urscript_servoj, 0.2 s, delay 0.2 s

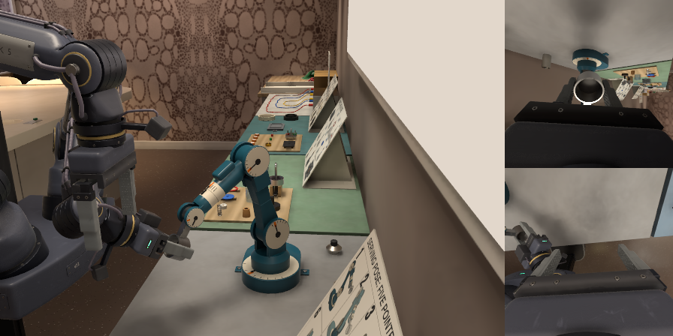R joints -9 7 -19 93 -18 77 -6, 407 -343 1167, 0 0 -100, 0 -100 0, 110. L joints -57 71 5 79 -65 88 -41, 424 -107 1008, 57 61 -56, -72 69 2, 49. Torso joints 594. Base. Camera 708 -935 1443, -15 94 -30, 99 15 -3
servoj([-0.1592, 0.1289, -0.3303, 1.6290, -0.3116, 1.3419, -0.1032]) # right
rq_move(0) # right
servoj([-0.9904, 1.2455, 0.0938, 1.3824, -1.1361, 1.5374, -0.7107]) # left
rq_move(142) # left
set_torso([0.594])
set_base([0.000, 0.000, 0.0000])

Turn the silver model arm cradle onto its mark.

servoj([-0.1587, 0.1279, -0.3306, 1.6294, -0.3115, 1.3418, -0.1041]) # right
servoj([-0.8804, 1.1154, 0.2139, 1.4076, -1.0141, 1.4287, -0.8106]) # left
rq_move(165) # left
set_base([0.000, 0.000, 0.0001])
